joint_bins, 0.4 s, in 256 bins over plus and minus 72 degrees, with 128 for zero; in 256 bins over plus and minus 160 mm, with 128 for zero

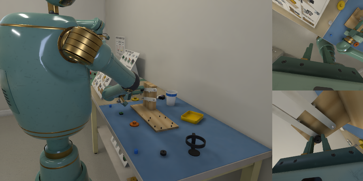R joints 61 -9 -111 65 24 -126 -83, 539 24 125, 96 -29 0, 13 42 -90, 25. L joints 123 61 -111 118 139 -108 88, 392 286 300, 0 0 -100, 0 -100 0, 32. Torso joints 413. Base. Camera -234 -840 486, 61 73 -30, 77 -64 2

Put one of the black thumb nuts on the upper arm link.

117 131 145 129 103 136 193 35 128 128 128 128 128 128 128 75 128 128 128 128
